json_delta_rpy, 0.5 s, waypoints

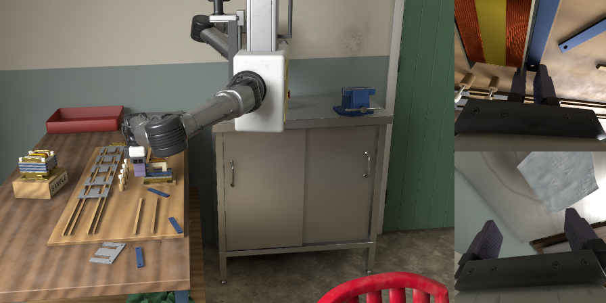R 48 -623 283, 0 0 -100, 0 100 0, 94. L 397 301 63, 0 0 -100, -24 97 0, 15. Base. Camera -167 1787 703, 16 -92 -35, -99 -16 -2

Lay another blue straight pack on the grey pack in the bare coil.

{"right": {"position": {"x": 0.0, "y": 0.2, "z": -0.1}}, "left": {"position": {"x": -1.0, "y": -2.4, "z": -5.8}, "grip": 0.00}, "base": {"forward": -0.1, "left": 0.0, "turn_left": 0.0}}
